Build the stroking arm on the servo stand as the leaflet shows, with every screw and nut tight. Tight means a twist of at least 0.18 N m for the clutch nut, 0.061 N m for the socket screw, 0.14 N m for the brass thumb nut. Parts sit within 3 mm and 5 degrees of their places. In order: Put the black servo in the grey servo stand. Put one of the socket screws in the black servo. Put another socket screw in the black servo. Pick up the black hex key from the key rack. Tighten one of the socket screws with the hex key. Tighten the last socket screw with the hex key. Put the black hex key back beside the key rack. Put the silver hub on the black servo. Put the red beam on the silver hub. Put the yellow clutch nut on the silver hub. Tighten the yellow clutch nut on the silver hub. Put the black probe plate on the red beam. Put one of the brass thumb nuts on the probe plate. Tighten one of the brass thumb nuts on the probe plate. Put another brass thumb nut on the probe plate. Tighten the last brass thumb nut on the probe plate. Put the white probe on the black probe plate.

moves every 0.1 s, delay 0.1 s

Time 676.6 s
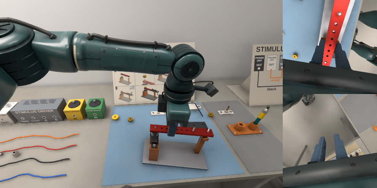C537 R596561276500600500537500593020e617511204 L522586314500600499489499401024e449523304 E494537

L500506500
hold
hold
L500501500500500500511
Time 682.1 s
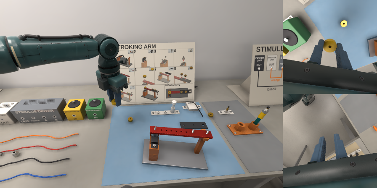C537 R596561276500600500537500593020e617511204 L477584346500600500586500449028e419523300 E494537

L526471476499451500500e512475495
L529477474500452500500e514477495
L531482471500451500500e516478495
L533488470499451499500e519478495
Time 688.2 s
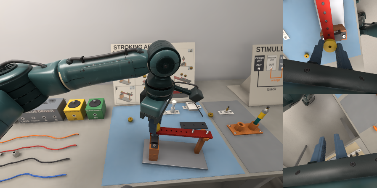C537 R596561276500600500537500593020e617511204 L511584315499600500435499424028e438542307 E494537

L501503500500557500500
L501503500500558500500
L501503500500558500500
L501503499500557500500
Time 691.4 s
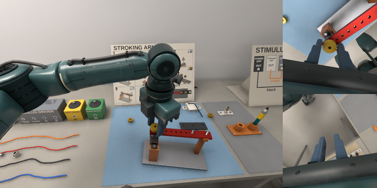C537 R596562276500600500537500593020e617511204 L511585315499600500562501422035e438541307 E494537

L500499500500443500500
L501499500500444500500
L500502500500444500500
L500501500500443500500
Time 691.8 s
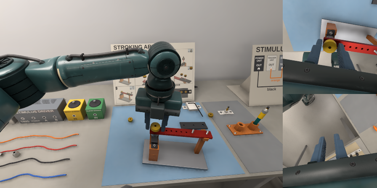C537 R596561276500600500537500593020e617511204 L511585315499600500600501503035e438538307 E494537

L500500500500443500500
L500499500501444500500
L500500500501444500500
L500500499500443500500e498493499
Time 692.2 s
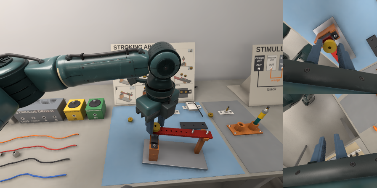C537 R596561276500600500537500593020e617511204 L511585315498600500573501569035e438538307 E494537

L500500500500447500500
L500500500500466500500
L500500500
hold
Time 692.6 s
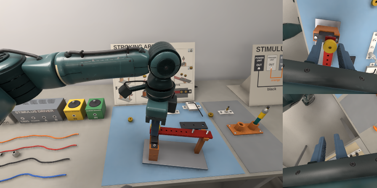C537 R596561276500600500537500593020e617511204 L511585315498600500519501598035e438536306 E494537

hold
L500500500500523500465
L500500500500546500500
L500500500500556500500
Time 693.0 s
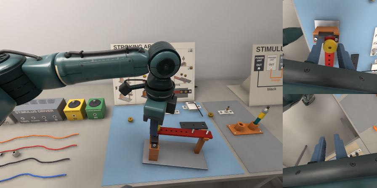C537 R596561276500600500537500593020e617511204 L511584315499600500550501587030e438537307 E494537

L500500500500557500500
L500500500500557500500e499501500
L500500500500557500500
L500500500500557500500
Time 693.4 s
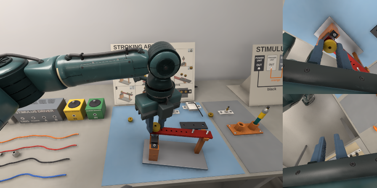C537 R596561276500600500537500593020e617511204 L511585315499600500598501522029e438538307 E494537

L500500500500557500500
L500500500500556500500
L500500500499556500500
L500500500499557500500e500500500
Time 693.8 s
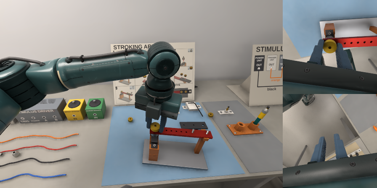C537 R596561276500600500537500593020e617511204 L511585315499600500582501443029e438540307 E494537

L500500500500557500500
L500500500500557500500
L500500500500557500500
L500500500500557500500
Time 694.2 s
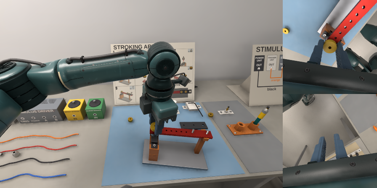C537 R596561276500600500537500593020e617511204 L511585315499600500512500401029e438541307 E494537

L500500500500557500500
L500500500500557500500e500501500
L500500500500556500500
L500500500500556500500
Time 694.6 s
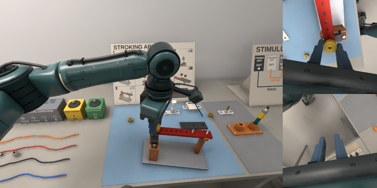C537 R596561276500600500537500593020e617511204 L511585315499600500435499424029e438542307 E494537

L500500500500557500500
L500500500500557500500e501499500
L500500500500557500500
L500500500500557500500
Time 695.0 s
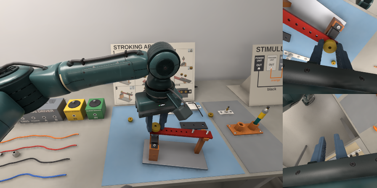C537 R596561276500600500537500593020e617511204 L511585315499600500400499497029e438542307 E494537

L500500500500557500500
L500500500500557500500
L500500500500557500500e500500500
L500500500500557500500
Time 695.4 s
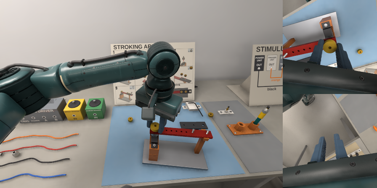C537 R596561276500600500537500593020e617511204 L511585315499600500431499572029e438543307 E494537

L500500500500553500500
L500500500500533500500
L500500500500513500500
hold
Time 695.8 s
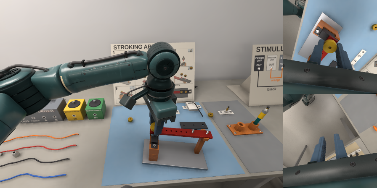C537 R596561276500600500537500593020e617511204 L511585315499600500474500597029e439544307 E494537

hold
L500500500500476500510
L500500500500453500507e501496500
L500500500500444500500
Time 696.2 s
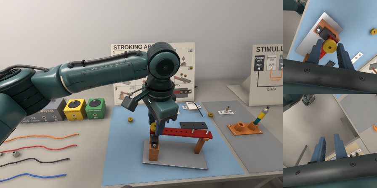C537 R596561276500600500537500593020e617511204 L511585315499600500445500583039e439543307 E494537

L500500500500444500500
L500500500500443500500
L500500500500443500500
L500500500500444500500e501496500
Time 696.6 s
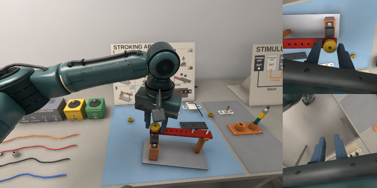C537 R596561276500600500537500593020e617511204 L511585315499600500401499515036e438543307 E494537

L500500500500444501500
L500500500500443500500
L500500500500443500500
L500500500500443500500e501497500
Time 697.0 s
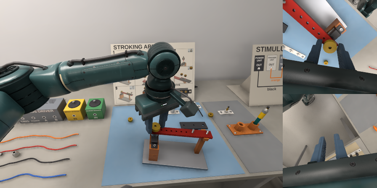C537 R596561276500600500537500593020e617511204 L511585315499600500422499437036e438543307 E494537

L500500500500443500500
L500500500500443500500
L500500500500444500500
L500500500500444500500e501496500
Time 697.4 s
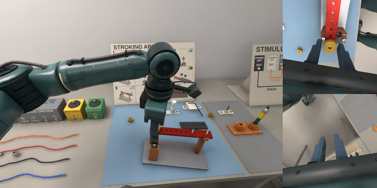C537 R596561276500600500537500593020e617511204 L511585315499600500494500400036e438542307 E494537

L500500500500443500500
L500500500500443500500
L500500500500443500500e500498500
L500500500500443500500
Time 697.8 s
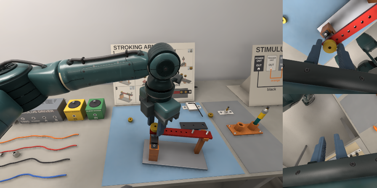C537 R596561276500600500537500593020e617511204 L511585315499600500570501428036e438541307 E494537

L500500500500443500500e498494499
L499500500500444500500
L500499500500444500500
L500499500500443500500
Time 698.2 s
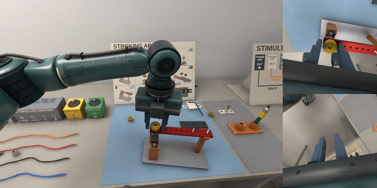C537 R596560276500600500537500593020e617511204 L511584315499600500600501503036e438538307 E494537

L500501500500443500500
L500500500500443500500
L500500500500444500500
L500500500501444500500e500495500
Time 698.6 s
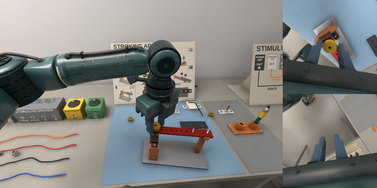C537 R596560276500600500537500593020e617511204 L511584315499600499565501576036e438537307 E494537

L500500500501447500500
L500500500500466500500
hold
L500500500500498500500
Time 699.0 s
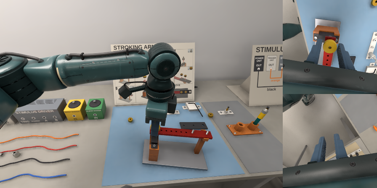C537 R596561276500600500537500593020e617511204 L511585315498600500520501598036e438537307 E494537

hold
hold
L500500500500523500464
L500500500500546500500e499502500
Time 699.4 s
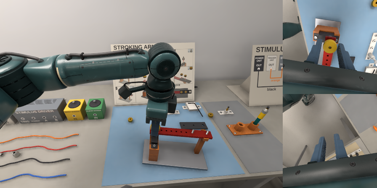C537 R596561276500600500537500593020e617511204 L511585315498600500531500595033e438537307 E494537

L500500500500556500500
L500500500500557500500
L500500500500557500500
L500500500500557500500e500500500
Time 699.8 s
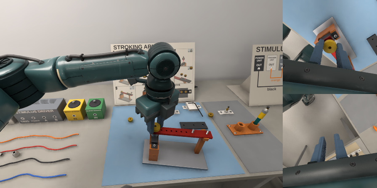C537 R596561276500600500537500593020e617511204 L511585315499600500591501541028e438539307 E494537

L500500500499557500500
L500500500499557500500
L500500500500556500500
L500500500500557500500
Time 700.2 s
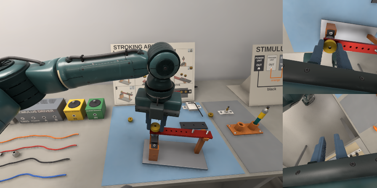C537 R596561276500600500537500593020e617511204 L511585315499600500592501461028e438540307 E494537

L500500500500557500500
L500500500500557500500e500501500
L500500500500557500500
L500500500500556500500
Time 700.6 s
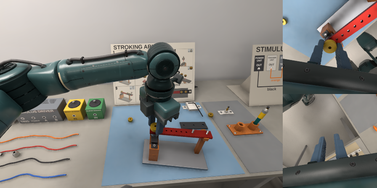C537 R596561276500600500537500593020e617511204 L511585315499600500542500409028e438541307 E494537

L500500500500556500500
L500500500500557500500
L500500500500557500500e501499500
L500500500500557500500
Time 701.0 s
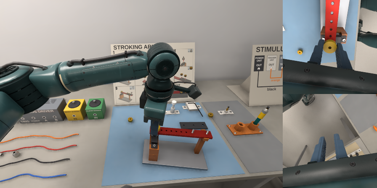C537 R596561276500600500537500593020e617511204 L511585315499600500452499412028e438542307 E494537

L500500500500557500500
L500500500500557500500
L500500500500557500500
L500500500500557500500e500499500
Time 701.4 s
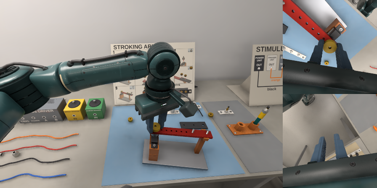C537 R596561276500600500537500593020e617511204 L511585315499600500403499476028e438543307 E494537

L500500500500557500500
L500500500500556500500
L500500500500557500500
L500500500500557500500
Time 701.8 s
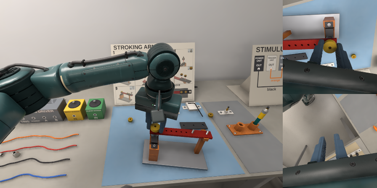C537 R596561276500600500537500593020e617511204 L511585315499600500417499556028e439544307 E494537

L500500500500557500500
L500500500500553500500e501499500
L500500500500534500500
hold
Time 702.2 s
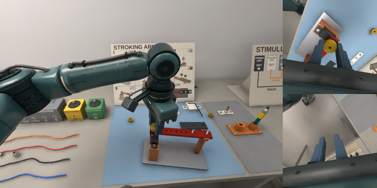C537 R596561276500600500537500593020e617511204 L511585315499600500470500595028e439544307 E494537

L500500500500502500500
hold
L500500500500496500510
L500500500500477500508
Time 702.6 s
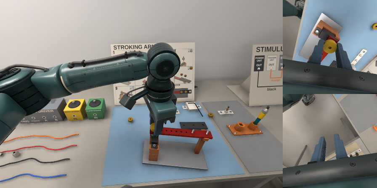C537 R596561276500600500537500593020e617511204 L511585315499600500473500596028e439544307 E494537

L500500500500456500500
L501500500500445500500e501498500
L501500500500443500500
L500500500500444500500
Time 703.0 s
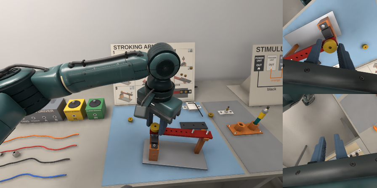C537 R596561276500600500537500593020e617511204 L511585315499600500416499554036e439543307 E494537

L500500500500444500500e500498500
L500500500500443500500
L500500500500443500500
L500500500500443500500e501498500
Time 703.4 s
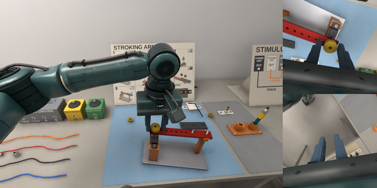C537 R596561276500600500537500593020e617511204 L511585315499600500403499474036e438543307 E494537

L500500500500443500500
L500500500500443500500
L500500500500444500500e501497500
L499500500500444500500
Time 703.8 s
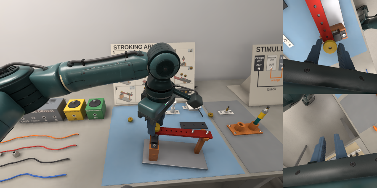C537 R596561276500600500537500593020e617511204 L511585315499600500445500416036e438543307 E494537

L499499500500443500500
L500500500500443500500e501497500
L500500500500444500500
L500500500500443500500
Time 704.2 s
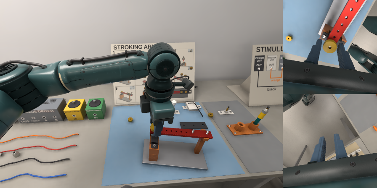C537 R596561276500600500537500593020e617511204 L511585315499600500525501403036e438542307 E494537

L500500500500443500500e500497500
L500500500500443500500
L500500500500443500500
L500500500500444500500e500498500
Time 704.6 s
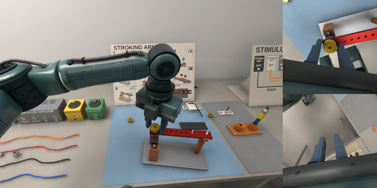C537 R596562276500600500537500593020e617511204 L511586315498600500593501463036e438541307 E494537

L500500500500444500500
L500500500500443499500e497494499
L500500500500443499500
L500499500500444500500
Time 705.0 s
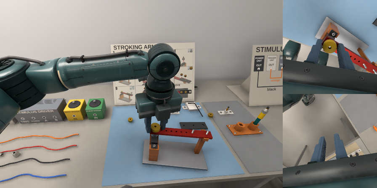C537 R596561276500600500537500593020e617511204 L511585315499600500594501534036e438539307 E494537

L500499500500443500500
L500501500500443500500
L500500500500447500500
L500500500500467500500
